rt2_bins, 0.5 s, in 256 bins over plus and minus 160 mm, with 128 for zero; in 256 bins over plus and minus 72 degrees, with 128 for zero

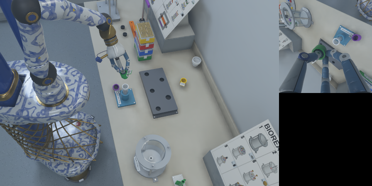R 407 80 1034, 39 -39 -83, -11 88 -47, 3, tips 0 -11 146, 8 4 146, -8 5 145. Base. Camera 459 -632 2013, 3 52 -85, 100 5 6

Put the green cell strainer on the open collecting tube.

0 136 137 86 149 155 130 255 128 128 127 127 127 127 129 127 127 128 128 128
